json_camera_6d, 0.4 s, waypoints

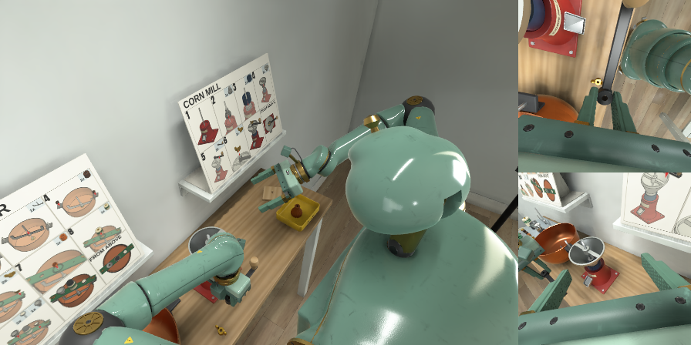R 1 64 923, -87 46 17, -20 -65 74, 109. L -79 333 822, -1 75 66, 83 38 -42, 22. Base. Camera 954, 0 -75 -66
{"right": {"position": [0.001, 0.064, 0.923], "rotation": [-0.453, -0.607, -0.653, -0.198, -0.645, 0.738], "gripper": 0.109}, "left": {"position": [-0.079, 0.333, 0.822], "rotation": [0.562, -0.545, 0.622, 0.827, 0.379, -0.415], "gripper": 0.022}, "base": [0.000, 0.000, 0.000]}

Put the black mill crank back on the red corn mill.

{"right": {"position": [0.001, 0.063, 0.923], "rotation": [-0.453, -0.607, -0.653, -0.198, -0.645, 0.738], "gripper": 0.109}, "left": {"position": [-0.090, 0.257, 0.777], "rotation": [0.562, -0.545, 0.622, 0.827, 0.377, -0.417], "gripper": 0.000}, "base": [0.000, 0.000, 0.000]}
